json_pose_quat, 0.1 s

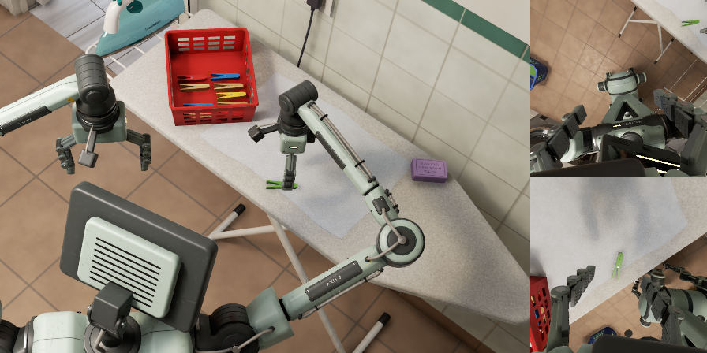R 480 -369 964, 0 0 -100, -99 11 0, 85. L 333 -5 1218, 0 0 -100, 0 -100 0, 116. Camera -446 -124 2397, 53 -11 -84, -10 -99 7
{"right": {"position": [0.480, -0.369, 0.964], "rotation": [0.001, 0.669, -0.743, 0.001], "gripper": 0.085}, "left": {"position": [0.333, -0.005, 1.218], "rotation": [0.000, 1.000, 0.000, 0.000], "gripper": 0.116}}

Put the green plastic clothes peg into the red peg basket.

{"right": {"position": [0.480, -0.369, 0.946], "rotation": [0.001, 0.669, -0.743, 0.002], "gripper": 0.053}, "left": {"position": [0.333, -0.006, 1.218]}}
